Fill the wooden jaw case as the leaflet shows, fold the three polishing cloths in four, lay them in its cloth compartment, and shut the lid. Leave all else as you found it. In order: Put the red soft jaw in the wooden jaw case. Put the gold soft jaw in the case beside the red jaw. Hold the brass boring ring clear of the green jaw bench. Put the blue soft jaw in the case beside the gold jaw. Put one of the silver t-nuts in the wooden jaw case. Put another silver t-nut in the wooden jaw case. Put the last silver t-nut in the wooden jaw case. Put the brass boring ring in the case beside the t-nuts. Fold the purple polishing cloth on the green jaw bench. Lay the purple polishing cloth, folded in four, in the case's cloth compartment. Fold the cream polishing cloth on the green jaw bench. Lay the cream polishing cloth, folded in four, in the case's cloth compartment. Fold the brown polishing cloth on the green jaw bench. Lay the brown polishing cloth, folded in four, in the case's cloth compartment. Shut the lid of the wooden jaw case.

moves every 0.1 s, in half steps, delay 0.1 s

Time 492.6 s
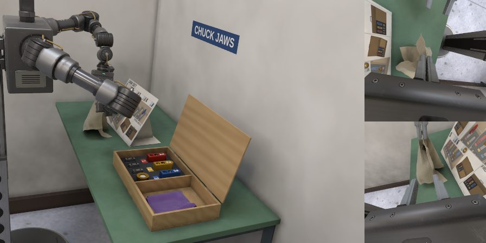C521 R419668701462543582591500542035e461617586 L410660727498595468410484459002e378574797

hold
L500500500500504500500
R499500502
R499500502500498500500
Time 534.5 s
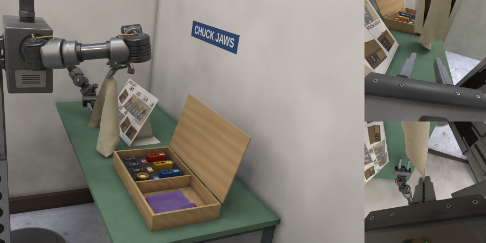C521 R425625696449581530450500413002e467569612 L402689746541522411409501458040e328621812

hold
hold
hold
hold
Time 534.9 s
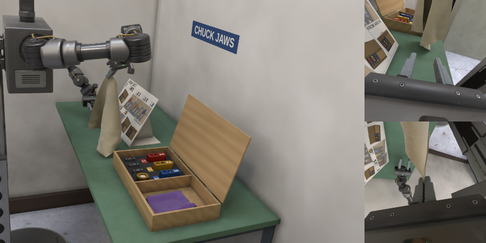C521 R425625696449581530450500413002e467569611 L402689746541522411409501458040e328621812

hold
hold
hold
hold
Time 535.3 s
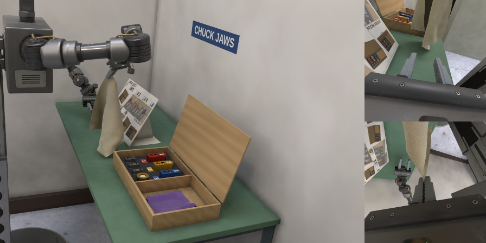C521 R425625696449581530450500413002e467569611 L402689746541522411409501458040e328621812

hold
hold
hold
hold
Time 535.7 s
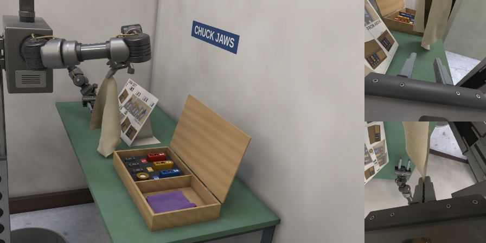C521 R425625696449581530450500413002e467569611 L402689746541522411409501458040e328621812

hold
hold
hold
hold
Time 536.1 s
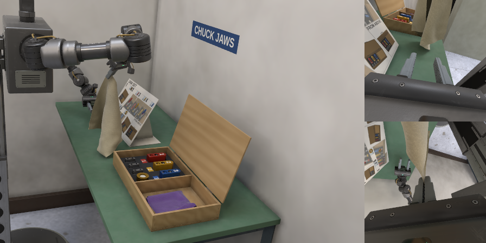C521 R425625696449581530450500413002e467569611 L402689746541522411409501458040e328621812

hold
hold
hold
hold
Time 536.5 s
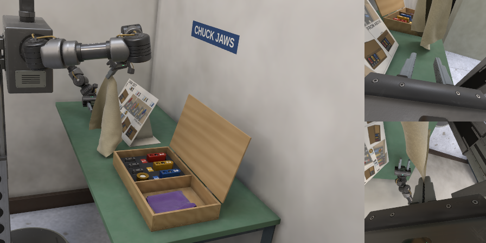C521 R425625696449581530450500413002e467569611 L402689746541522411409501458040e328621812

hold
hold
hold
hold
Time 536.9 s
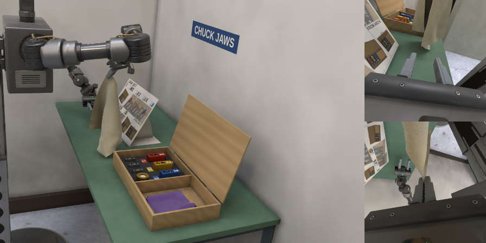C521 R425625696449581530450500413002e467569611 L402689746541522411409501458040e328621812

hold
hold
hold
hold
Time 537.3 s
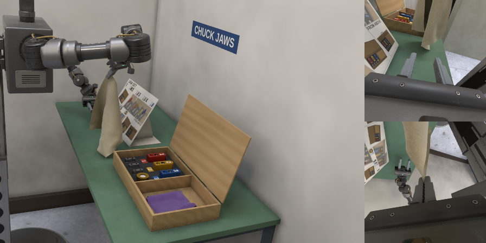C521 R425625696449581530450500413002e467569611 L402689746541522411409501458040e328621812

hold
hold
hold
hold
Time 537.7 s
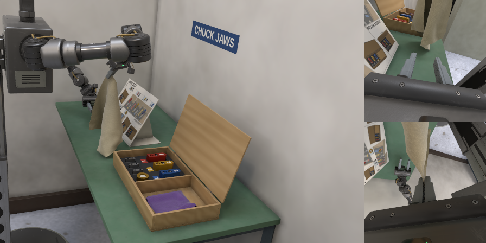C521 R425625696449581530450500413002e467569611 L402689746541522411409501458040e328621812

hold
hold
hold
hold
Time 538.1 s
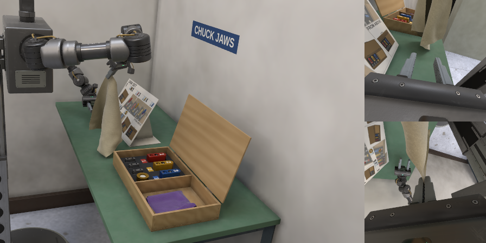C521 R425625696449581530450500413002e467569611 L402689746541522411409501458040e328621812

hold
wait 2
R500500500500502500500
R500498500500504500500 L501500498500498500500
R502496501500506500500 L501498496
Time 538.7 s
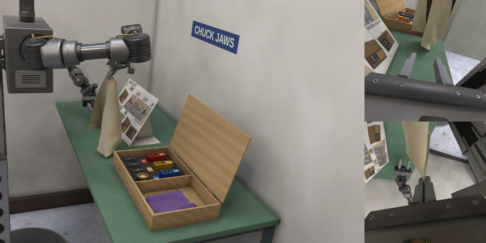C521 R425625696449581530450500413002e467569611 L402689746541522411409501458040e328621812

R505492504500508500500 L502498494500494503500
R506492505500510500500 L502498491502492501500
R505490506500512500500 L501498488502488501500
R505490506500512500500 L501498488502486501500
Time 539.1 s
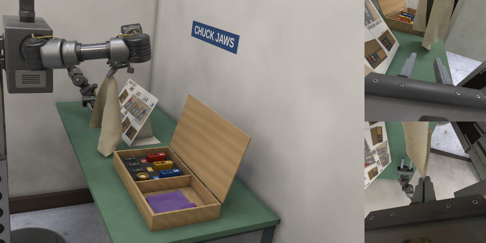C521 R426624696451581532446500416002e467569611 L402689745543523413410500455040e327621812

R505490506500512500500 L503498487502486501500
R507488508500514500500 L503498487502486501500
R507488508500516500500 L503498487502486501500
R508486509500516500500 L503498487500484503500
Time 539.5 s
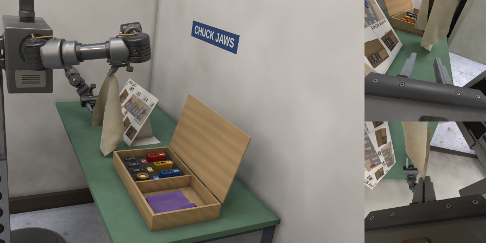C521 R427622698453581536439500421002e467568610 L403689742551524417415500448040e324622812

R508486509500516500500 L504498488500484503500
R507486510500518500500 L501498488502486501500
R507490510500522500500 L501496488502486501500
R507494510500528500500 L500498487503486502500
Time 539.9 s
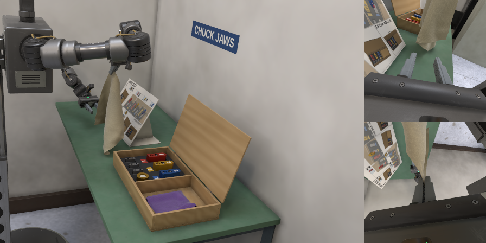C521 R428619699457581541431500428002e467568609 L403688740558526423420499440040e321623812

R509498512500532500500 L503498487503484502500
R509500512500534500500 L503498487502484501500
R509500512500534500500 L503498487502486501500
R509500512500534500500 L503498487502486501500
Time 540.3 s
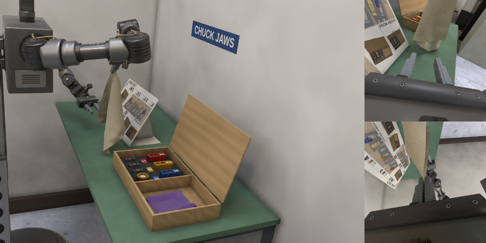C521 R430619702466581548418500442002e467568608 L404688738565528429426499432040e319624811

R510500513500536500500 L503498487502486501500
R509500512500536500500 L501498488500484503500
R507500508500532500500 L501496488500486503500
R505502504500528500500 L501498488503486502500
